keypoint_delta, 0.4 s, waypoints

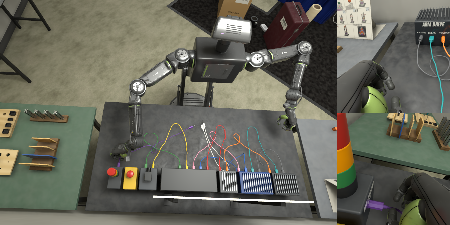R -236 1199 201, -7 92 -40, -97 3 23, 5, tips 18 33 107, 18 62 107, 7 44 70, -10 40 65, -22 40 56. L 791 1142 413, -30 92 -24, -62 0 79, 5, tips 18 -32 107, 18 -61 108, 7 -44 74, -10 -40 66, -22 -39 60. Base. Camera 1258, 5 92 40, 100 -6 0

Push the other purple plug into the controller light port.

R536470540533500508523500492t500500500i500499500m500500504r500500501l500500502 L499499501499500502504500495t500500500i500500500m500500499r500500500l501500499 B500500500
